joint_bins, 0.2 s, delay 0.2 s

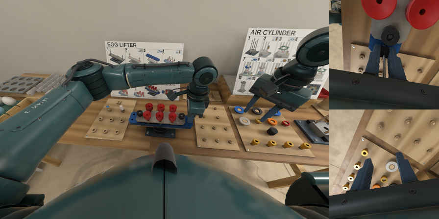R joints 119 76 -108 126 102 -94 99, 345 -312 165, 0 0 -100, 77 64 0, 43. L joints 86 -3 -87 87 85 -93 -6, 382 -106 91, 1 -1 -100, 100 -10 1, 15. Torso joints 318. Base. Head 0 49. Camera 107 0 455, 66 0 -75, 0 -100 0

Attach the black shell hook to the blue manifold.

128 128 128 128 128 128 128 100 127 128 127 128 127 129 128 20 128 128 128 128 128 128
